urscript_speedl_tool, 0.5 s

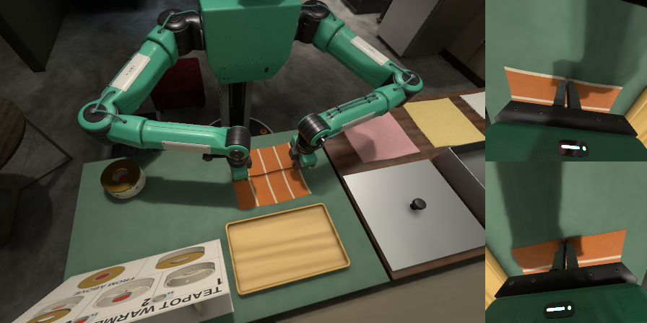R 6 698 365, 0 100 0, -23 0 97, 4. L 228 698 420, 0 100 0, 24 0 -97, 5. Base. Camera 711, 3 85 53, 100 -4 0

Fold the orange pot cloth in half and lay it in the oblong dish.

speedl(in_tool([-0.001, 0.000, -0.026, -0.01, 0.01, -0.02]), a=5) # right
rq_move(255) # right
speedl(in_tool([0.001, 0.002, -0.026, -0.02, 0.00, 0.00]), a=5) # left
rq_move(255) # left
set_base([0.000, 0.000, 0.000])
